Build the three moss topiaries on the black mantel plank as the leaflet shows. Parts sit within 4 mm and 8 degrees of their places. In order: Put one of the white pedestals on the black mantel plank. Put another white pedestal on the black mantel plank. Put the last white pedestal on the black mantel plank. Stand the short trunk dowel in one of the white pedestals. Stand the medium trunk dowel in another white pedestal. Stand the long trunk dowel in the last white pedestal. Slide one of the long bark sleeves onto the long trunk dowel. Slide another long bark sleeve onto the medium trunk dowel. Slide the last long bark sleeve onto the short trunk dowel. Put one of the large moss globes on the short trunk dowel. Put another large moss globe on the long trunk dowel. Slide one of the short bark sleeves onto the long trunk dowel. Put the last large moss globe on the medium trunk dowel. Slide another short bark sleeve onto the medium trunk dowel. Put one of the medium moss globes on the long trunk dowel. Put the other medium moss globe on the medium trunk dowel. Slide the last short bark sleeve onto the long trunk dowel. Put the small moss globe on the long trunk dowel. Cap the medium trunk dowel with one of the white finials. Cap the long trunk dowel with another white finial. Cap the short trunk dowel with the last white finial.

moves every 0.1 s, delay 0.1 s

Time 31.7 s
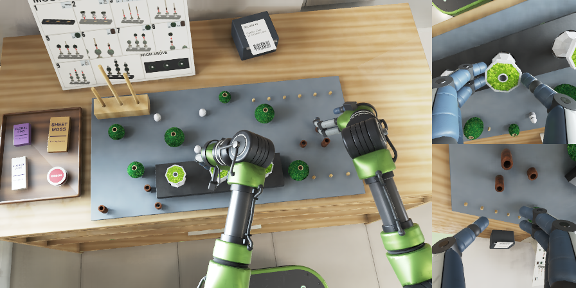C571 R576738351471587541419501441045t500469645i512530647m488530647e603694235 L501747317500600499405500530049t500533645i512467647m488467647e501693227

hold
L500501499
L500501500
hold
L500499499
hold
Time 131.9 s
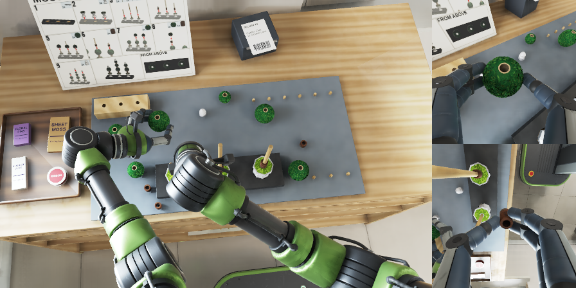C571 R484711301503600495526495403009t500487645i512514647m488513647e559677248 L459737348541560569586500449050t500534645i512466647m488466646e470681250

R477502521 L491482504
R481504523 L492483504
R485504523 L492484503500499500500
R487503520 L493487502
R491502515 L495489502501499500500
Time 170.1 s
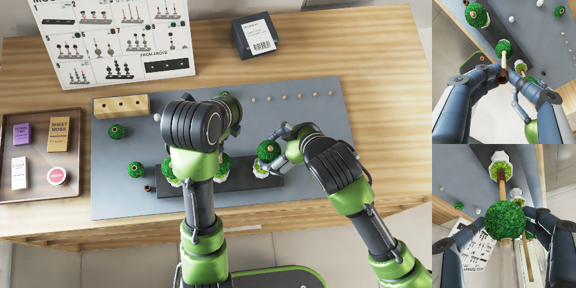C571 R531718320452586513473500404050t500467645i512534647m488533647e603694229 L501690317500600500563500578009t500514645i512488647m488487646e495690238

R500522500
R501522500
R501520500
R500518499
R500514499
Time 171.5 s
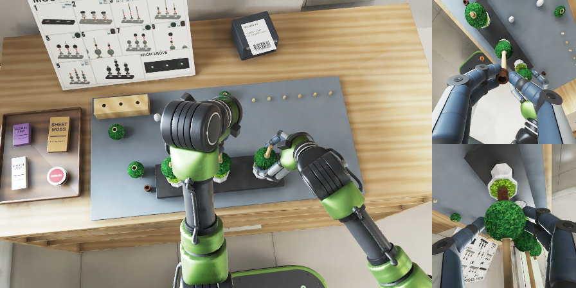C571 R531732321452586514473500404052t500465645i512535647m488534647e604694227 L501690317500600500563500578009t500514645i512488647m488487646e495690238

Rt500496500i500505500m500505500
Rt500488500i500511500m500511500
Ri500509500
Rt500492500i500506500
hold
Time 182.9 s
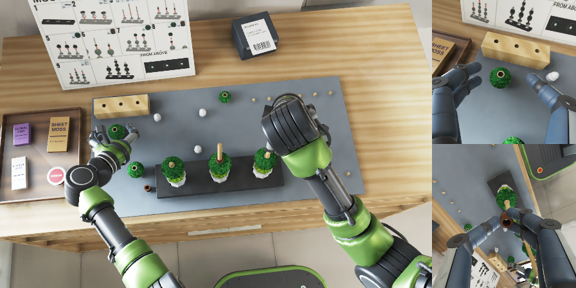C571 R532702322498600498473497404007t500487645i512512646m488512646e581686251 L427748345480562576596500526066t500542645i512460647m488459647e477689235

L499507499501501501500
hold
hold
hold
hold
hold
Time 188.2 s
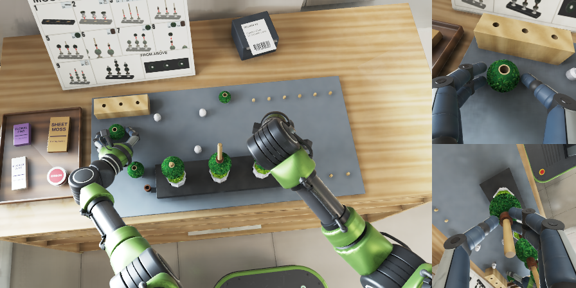C571 R530723321500600496473496404017t500483646i512516647m488516647e584688247 L426762349480560577597500525049t500534646i512468647m488467647e468683245

Lt500495500i500506500m500505500
Ri500503500 Lt500495500i500506500m500505500
Lt500500499i500500499m500505500
Lt500497499i500503499m500502499
Lt500493498i500506498m500504499
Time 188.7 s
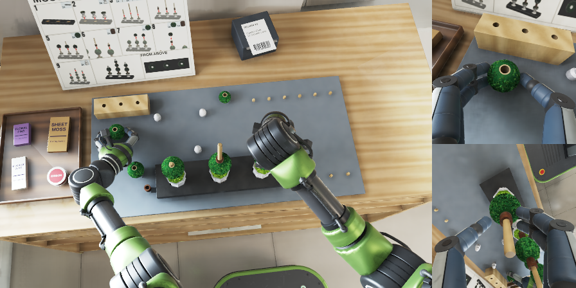C571 R530723321500600496473496404036t500472646i512526647m488526647e584688247 L426762349480560577597500525041t500530646i512472647m488472647e468683245

Lt500490498i500507499m500504499
Lt500491498m500505499
hold
hold
R504498499 L501494499i500507498
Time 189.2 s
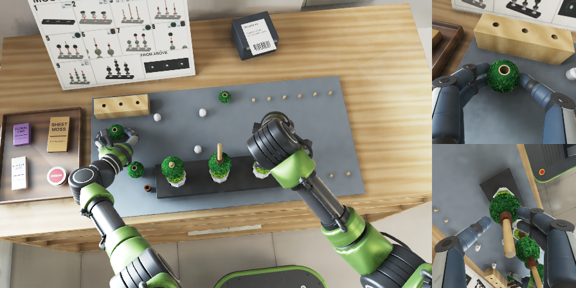C571 R530723322500600496473496404036t500472646i512526647m488526647e584688247 L426762349480560577597500525039t500529645i512472647m488472647e468683245

R507496498 L501488499
R511494496 L503480498
R514493495 L506474497
R515492495 L516466493501503500500
R515492497501499501500t500496500i500504500m500504500 L526461487501505500500
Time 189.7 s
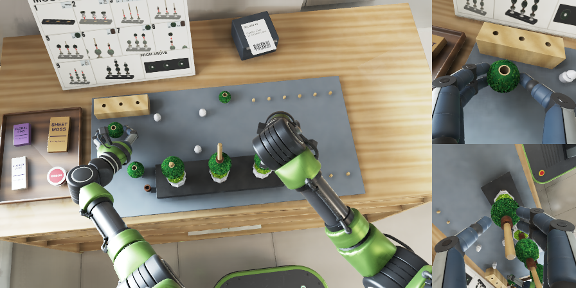C571 R534721321500600496473496404036t500472646i512526647m488526647e586689245 L426756348480560577597500525039t500529645i512472647m488472647e472686241

R516492500501499502500t500490500i500510500m500510500 L533459483500506500500
R518493502502498504500 L536459482500506500500
R518492506502497506500 L537459482500507500500
R518493509502496507500 L538459483501507500500
R517494511503495508500 L536458484501507500500
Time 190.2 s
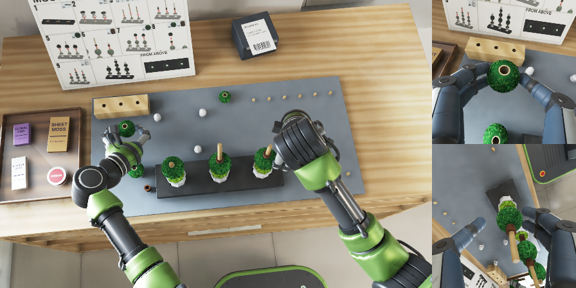C571 R541718321496600498475497403054t500463646i512535647m488535647e591691243 L440738342487560579599500516039t500529645i512472647m488472647e484692228

R517494511503495508500 L535458484501507500500
R517495510503495508500 L535456484500507500500
R516495511502495509500 L535455483500507500500
R515495511502495509500 L536456483500507500500
R515494512502496509500 L537458483501507500500
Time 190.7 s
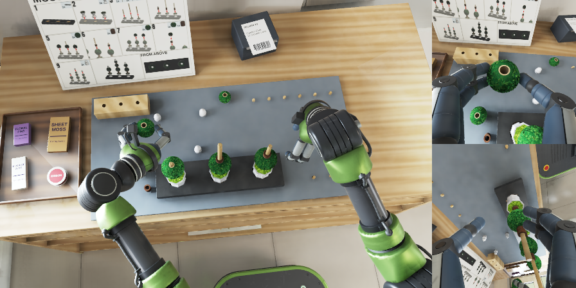C571 R547715327483599500483498401056t500463646i512536647m488536647e596692241 L457719335495560580600500506039t500529645i512472647m488472647e492694219

R515494512502496508500 L538460483501507500500
R516493513502496508500 L539462482500506499500
R516494512502495509500 L540464481500505499500
R516494511502495509500 L542467479500504500500
R516495511502495509500 L542469478501504500500
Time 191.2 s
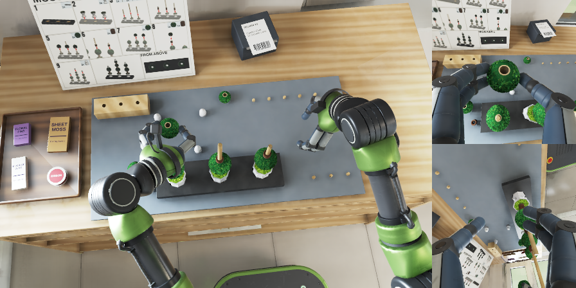C571 R554713333470595501491498400056t500463646i512536647m488536647e600692241 L474701327503560580600500497039t500529645i512472647m488472647e496694212

R516495511502496508500 L542471477500504500500
R515495511501496509500 L542475478
R515495511501496509500 L541481481500503500500
R514496511501496508500 L534491486
R512496509501496506500 L526500491
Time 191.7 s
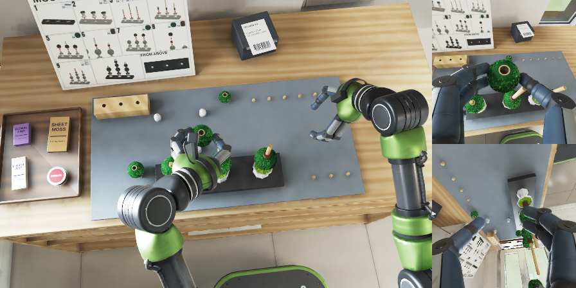C571 R561710339455590500499500400056t500463646i512536647m488536647e603692243 L495688317506560579600501491039t500529645i512472647m488472647e501694201

R509497507501497505500 L516504495
R506498504 L510505496t500493499m500506498
R503498502500499502500
L502501498500501499500
R500499499
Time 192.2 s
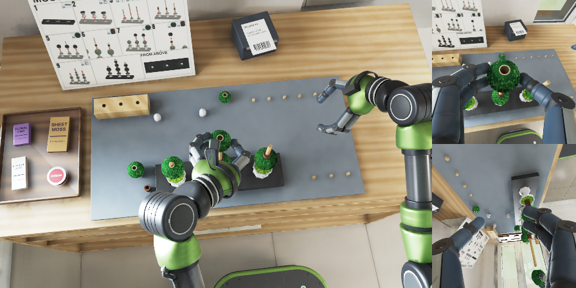C571 R564709342450587499502500400056t500463646i512536647m488536647e604692245 L501689315507560580600501491039t500529645i512472646m488473646e501693198

hold
hold
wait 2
R499499499
L499500499
hold
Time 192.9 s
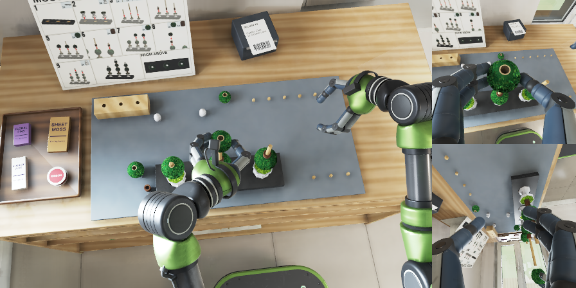C571 R564709342450587499503500400056t500463646i512536647m488536647e604692245 L501690315508560579599500490039t500529645i512472646m488473646e501693198

hold
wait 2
L500501500
L500503501
L500503501
L500503500
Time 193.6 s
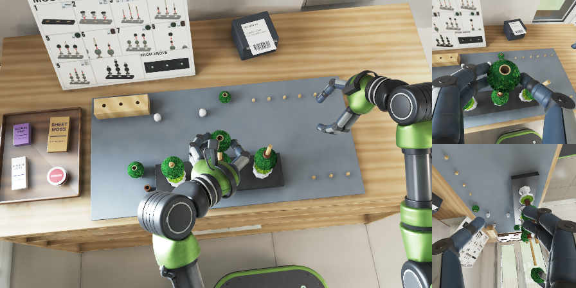C571 R564709342450587499503500400056t500463646i512536647m488536647e604692245 L501691316508560579599500490039t500529645i512472646m488473646e501694198

L500503499501500501500
L501503498
L501503498
L501503498
L500504499
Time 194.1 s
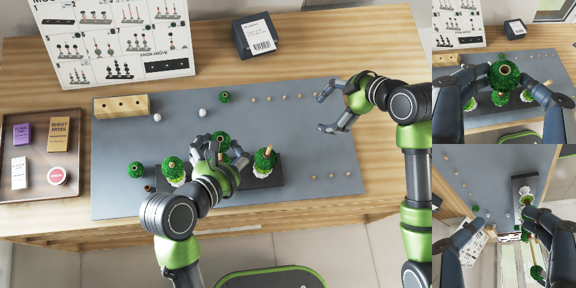C571 R564709342450587499503500400056t500463646i512536647m488536647e604692245 L501692316508560580599501490039t500529645i512472646m488473646e501693197

L500504499
L500504500
L501504500
hold
L500501499
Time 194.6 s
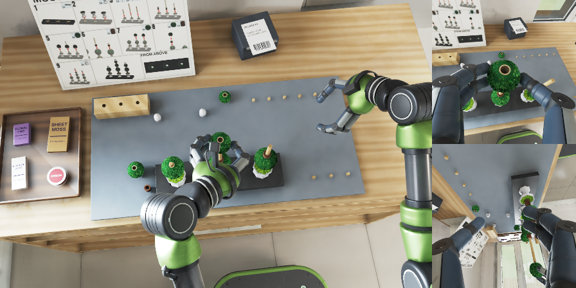C571 R564709342450587499503500400056t500463646i512536647m488536647e604692245 L501694316508560580599501490039t500529645i512472646m488473646e502693196

hold
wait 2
L501503499
L501508498
L500514498
L500518498
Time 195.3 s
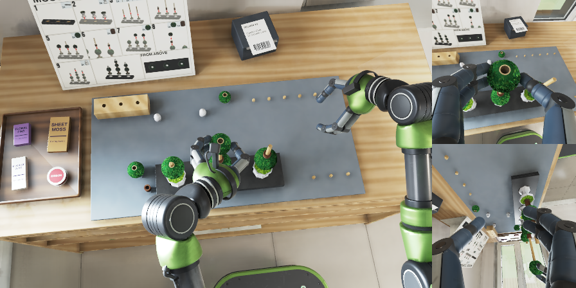C571 R564709342450587499503500400056t500463646i512536647m488536647e604692245 L501696316508560580599501490039t500529645i512472646m488473646e502693196

L500521499
L500521499
L500521499
L500521499
L500522499
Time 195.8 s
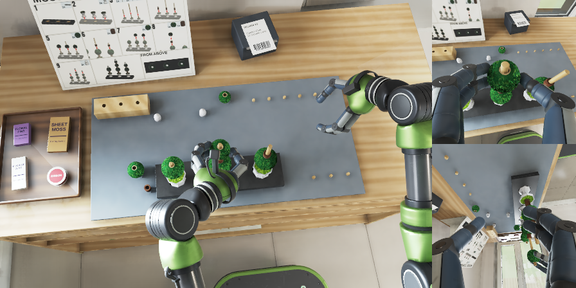C571 R564709342450587499503500400056t500463646i512536647m488536647e604692245 L501706316508560580599501490039t500529645i512472646m488473646e503693193

L500522500
L500519500
L500516499
L500512499
L500508499
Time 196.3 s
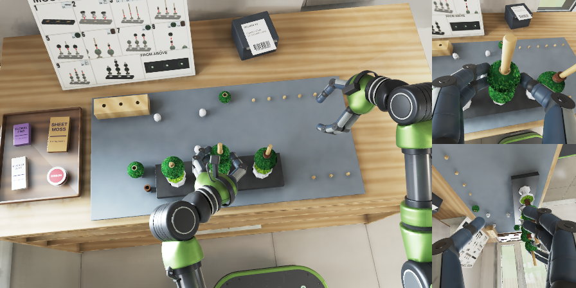C571 R564709342450587499503500400056t500463646i512536647m488536647e604692245 L501715316508560580599501490039t500529645i512472646m488473646e503692191

L500504499
hold
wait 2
Lt500496499i500503500m500502500
Lt500499500i500501500m500501500
Lt500502500i500498500m500498500
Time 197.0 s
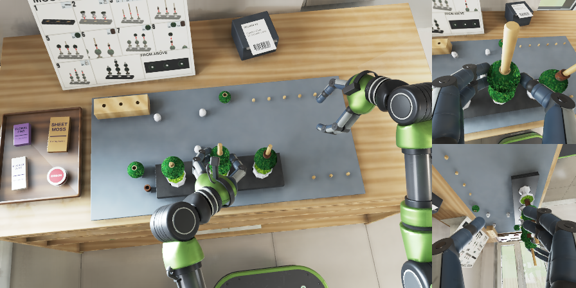C571 R564709342450587499503500400056t500463646i512536647m488536647e604692245 L501717316508560580599501490039t500529645i512472646m488473646e503692191

Lt500503500i500497500m500497500
Lt500504500i500496500m500496500
Lt500508500i500492500m500492500
Lt500510500i500490500m500489500
hold
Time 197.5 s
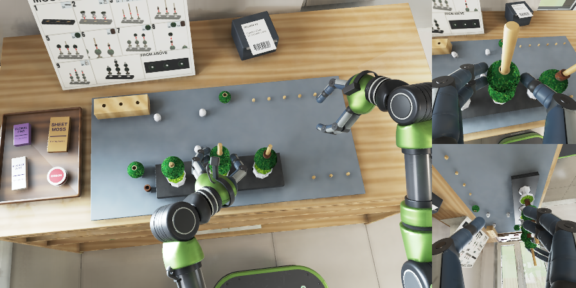C571 R564709342450587499503500400056t500463646i512536647m488536647e604692245 L501717316508560580599501490049t500534645i512468647m488468646e503692191

hold
hold
hold
Li500499500
L500497497
L500494492
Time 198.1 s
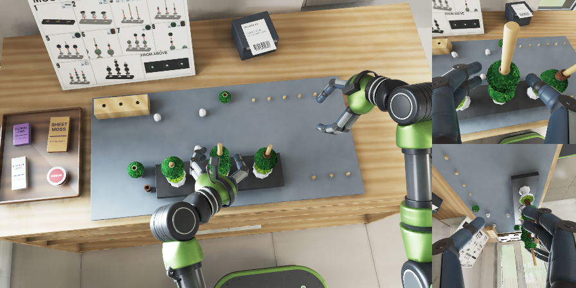C571 R564709342450587499503500400056t500463646i512536647m488536647e604692245 L501717316508560580599501490065t500542645i512460647m488459646e503692191

L498489485500499500500
L496485479499499500500
L490482478497495500500
L481482482493491500500
L473484488490486500500
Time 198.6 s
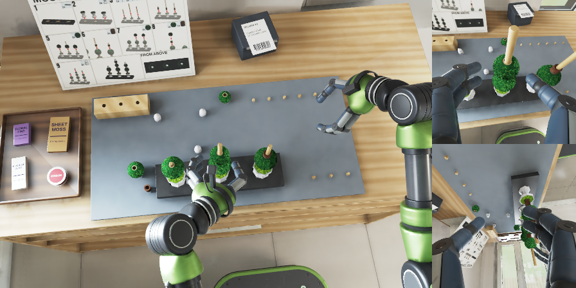C571 R564709342450587499503500400056t500463646i512536647m488536647e604692245 L499711309505562579600500494065t500542645i512459647m488459646e506691186

R500500499 L469486494489484500500
L468487496488483499500
L468488495488483499500
L469488495488483498500
L469488495489484498500
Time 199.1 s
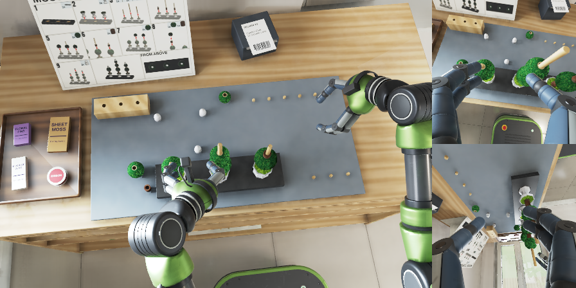C571 R564709342450587499503500400056t500463646i512536647m488536647e604692245 L484705306488575565598500519065t500542645i512459647m488459646e506692190

L469489497489483497500
L468494498489483496500
L467503501488484496500
L468515506488485495500
L469527511488485494500
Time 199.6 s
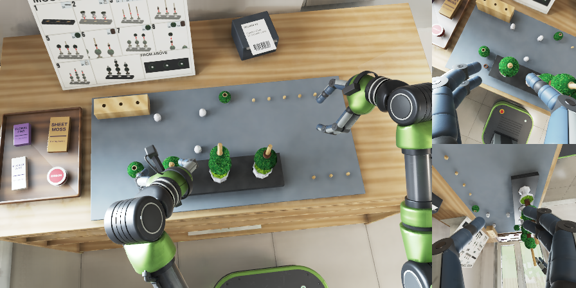C571 R564709342450587499503500400056t500463646i512536647m488536647e604692245 L469704305478586546590500543065t500542645i512459647m488459646e502694202

L470537515489486494500
L470542517490486494500
L470544518490487493500
L470545518490487493500
L471546518491487492500
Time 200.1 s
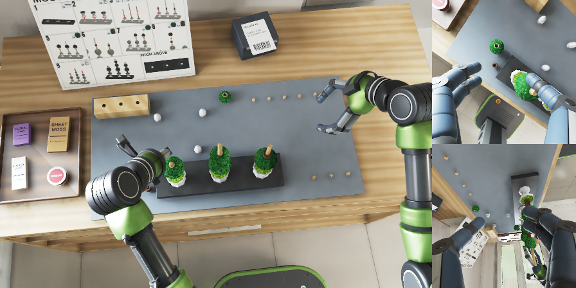C571 R564709342450587499503500400056t500463646i512536647m488536647e604692245 L455722312481595525579500562065t500542645i512459647m488459646e495694214

L472546517491487492500
L473546516491488491500
L477542514491489491500
L484536512491492491500
L491527509493495492500
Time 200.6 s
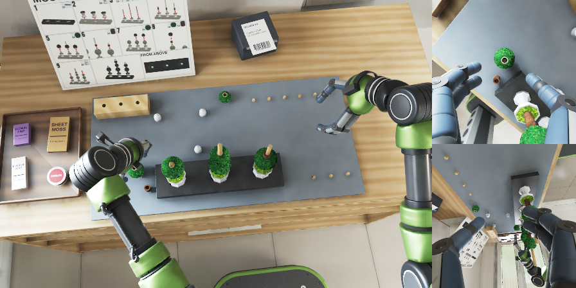C571 R564709342450587499503500400056t500463646i512536647m488536647e604692245 L443743319492599507565500576065t500542645i512459647m488459646e485692229

L497518506495497493500
L500510502497498496500
L501504500498499498500
hold
hold
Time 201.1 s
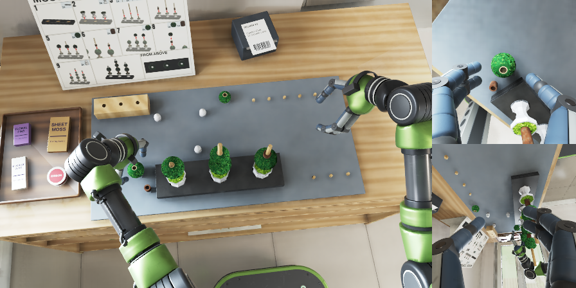C571 R564709342450587499503500400056t500463646i512536647m488536647e604692244 L442750321500600500562500578065t500542645i512459647m488459646e480689236

hold
L500506499
L501514499
L501520499
L501521500
L500518500
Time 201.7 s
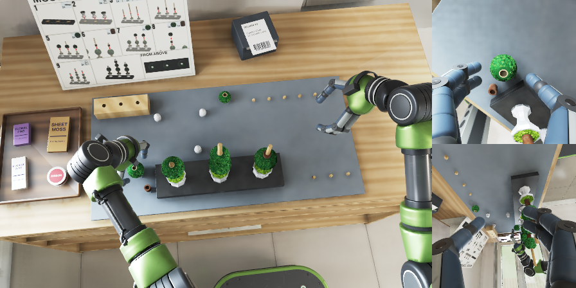C571 R564709342450587499503500400056t500463646i512536647m488536647e604692245 L442755321500600500562500578065t500542645i512459647m488459646e480689237

L500514500
L500508500
L501503499
hold
Lt500496500i500504500m500504500
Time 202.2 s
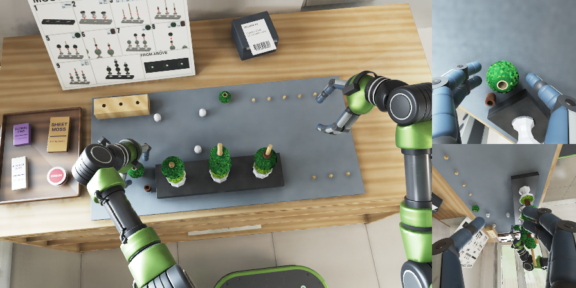C571 R564709342450587499503500400056t500463646i512536647m488536647e604692245 L442761322500600500562500578065t500542645i512459647m488459646e479689238

Lt500495500i500505500m500505500
Lt500495500
Lt500495500i500505500m500505500
Lt500495500i500505500m500505500
Lt500495500i500505500m500505500
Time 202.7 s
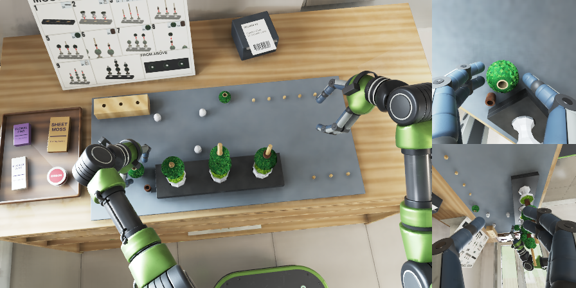C571 R564709342450587499503500400056t500463646i512536647m488536647e604692245 L442761321500600500562500578053t500535645i512465647m488466646e479689237

Lt500495500i500505500m500505500
Lt500495500i500505500m500505500
Lt500495500i500505500m500505500
Lt500495500i500505500m500505500
Lt500499500i500501500m500501500
Lt500496499i500503499m500502499
Lt500493498i500505499m500505499
Lt500492498i500506499
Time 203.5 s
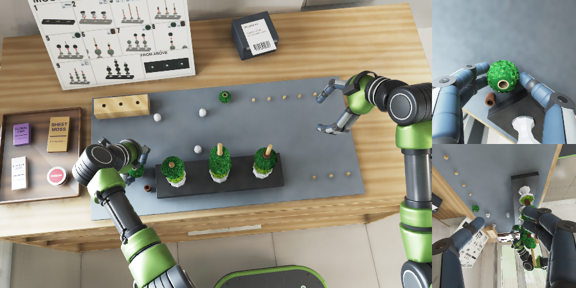C571 R564709342450587499503500400056t500463646i512536647m488536647e604692245 L442761321500600500562500578041t500529646i512471647m488471646e479689237

Lt500492498i500507499m500506499
hold
L501498499
L500494499m500506499
L501488499
L502481501501501500500
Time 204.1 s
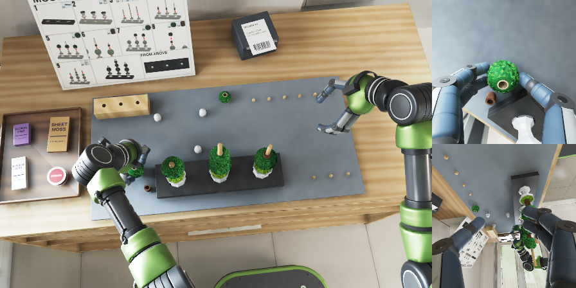C571 R564709342450587499503500400056t500463646i512536647m488536647e604692245 L442760321500600500562500578040t500528645i512472647m488472646e479689237

L506474503501503500500
L517467508500509500500
L528462512500515500500
L537460516500519500500
L540459517500520500500
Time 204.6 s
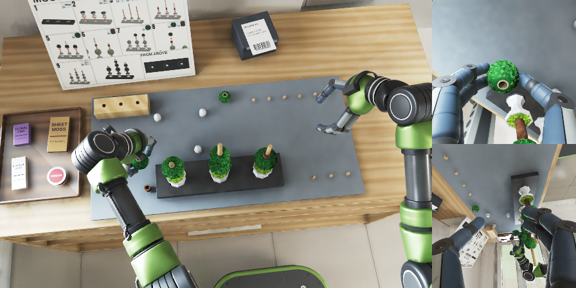C571 R563709342450587499503500400056t500463646i512536647m488536647e604692245 L449746325500600501572500570040t500528645i512472647m488472646e481689238

L541459516500520500500
L541460514500519500500
L542462512500516500500
L544465510499512499500
L548468506499507499500
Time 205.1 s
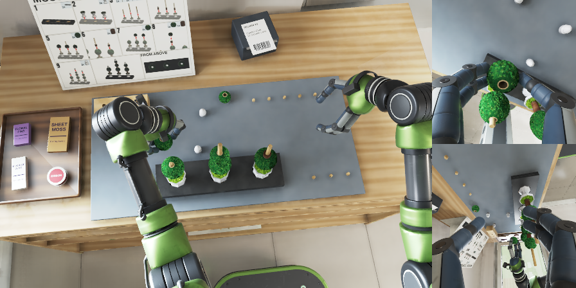C571 R564709342450587499503500400056t500463646i512536647m488536647e604692245 L467728332499600501589500546040t500528645i512472647m488472646e484687244

L552471503
L554472501
L554472501
L553473502
L552473502
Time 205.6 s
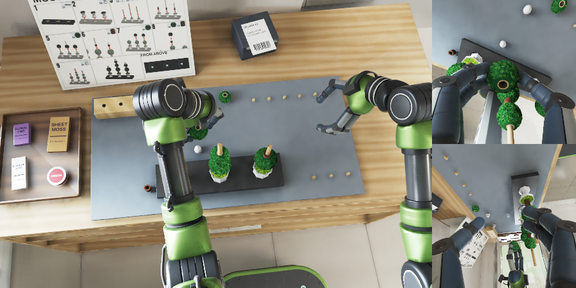C571 R564709342450587499503500400056t500463646i512536647m488536647e604692244 L491715334499600500591500542040t500528645i512472647m488472646e490687246

L552473502
L553473500500499500500
L551473493500497500500
L548475483500495499500
L544478472500494499500
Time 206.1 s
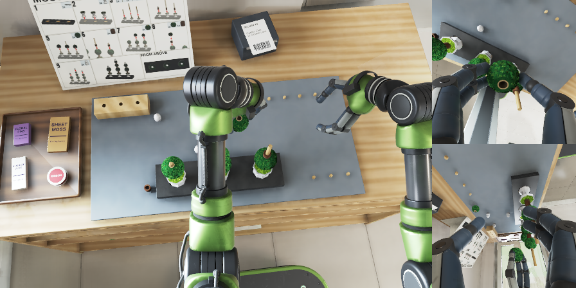C571 R564709342450587499503500400056t500463646i512536647m488536647e604692245 L515703334499600500590501545040t500528645i512472647m488472646e497686249

L541484466500493499500
L531493470500494500500
L521501477
L512506486
L507507491
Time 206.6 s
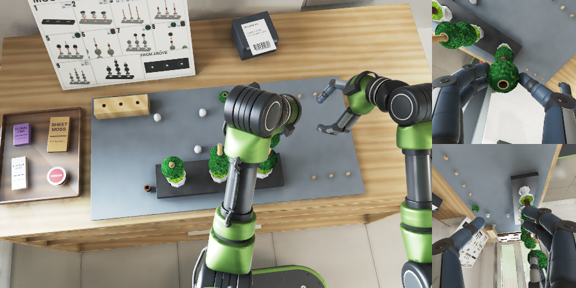C571 R564709341450587499503500400056t500463646i512536647m488536647e604692245 L530699322499600500586500552040t500528645i512472647m488472646e502689241

hold
L501502497
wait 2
L500500499
L500501499
L499502499
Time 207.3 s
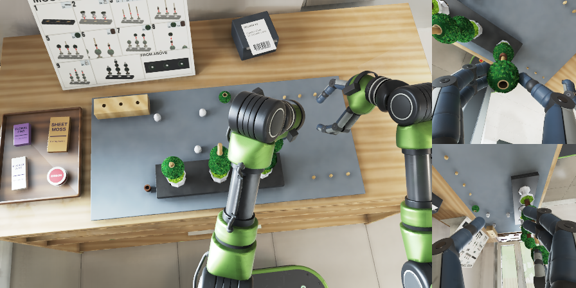C571 R564709342450587499503500400056t500463646i512536647m488536647e604692245 L531701320500600500586500552040t500528645i512472647m488472646e503690239

L499502499
R500499499 L499503499
L499503499
L500503499
L500503499
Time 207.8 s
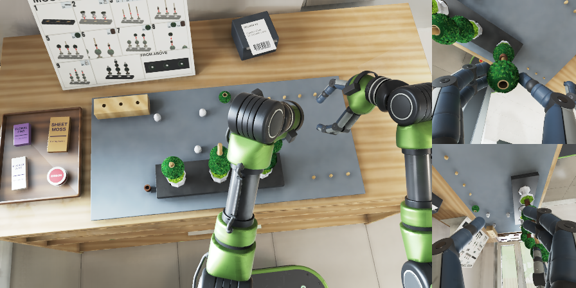C571 R564709342450587499503500400056t500463646i512536647m488536647e604692245 L531702321500600500586500552040t500528645i512472647m488472646e502690238

L500504499
L500504499
L500505499
L500505499
L500504499
